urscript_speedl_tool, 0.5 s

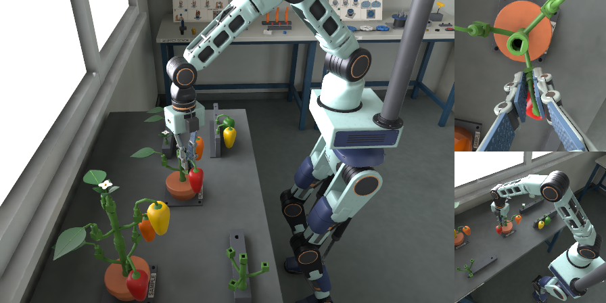R -112 655 878, 1 100 -1, 84 0 55, 11. Base. Camera 821, 0 58 82, 100 0 0

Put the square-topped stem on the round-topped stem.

speedl(in_tool([0.000, 0.000, 0.002, 0.00, 0.00, 0.00]), a=5)
rq_move(181)
set_base([0.000, 0.000, 0.000])
